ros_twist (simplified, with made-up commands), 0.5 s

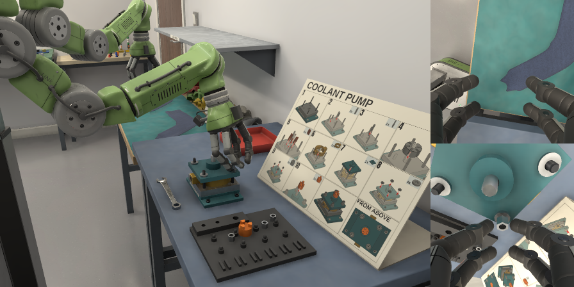R 536 -94 96, 27 -25 -93, 67 74 0, 18, tips 18 -17 147, 18 17 146, -18 15 146, -18 -15 145. L 295 561 170, 0 0 -100, 92 39 0, 55, tips 19 35 146, 18 -36 146, -18 -35 147, -18 35 146. Base. Camera 369 -899 481, 13 92 -38, 99 -14 -1

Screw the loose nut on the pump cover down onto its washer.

right_twist: {linear: {x: 0.004, y: 0.029, z: 0.000}, angular: {x: -0.01, y: 0.00, z: 2.09}}
right_gripper: {position: 0.019}
right_thumb: {thumb_x: 0.000, thumb_y: 0.000, thumb_z: 0.000}
right_index: {index_x: 0.000, index_y: 0.000, index_z: 0.000}
right_middle: {middle_x: 0.000, middle_y: 0.002, middle_z: 0.002}
right_ring: {ring_x: 0.000, ring_y: -0.003, ring_z: 0.001}
left_twist: {linear: {x: 0.000, y: 0.000, z: 0.000}, angular: {x: 0.00, y: 0.00, z: 0.00}}
left_gripper: {position: 0.055}
left_thumb: {thumb_x: 0.000, thumb_y: 0.000, thumb_z: 0.000}
left_index: {index_x: 0.000, index_y: 0.000, index_z: 0.000}
left_middle: {middle_x: 0.000, middle_y: 0.000, middle_z: 0.000}
left_ring: {ring_x: 0.000, ring_y: 0.000, ring_z: 0.000}
cmd_vel: {linear: {x: 0.000, y: 0.000}, angular: {z: 0.000}}
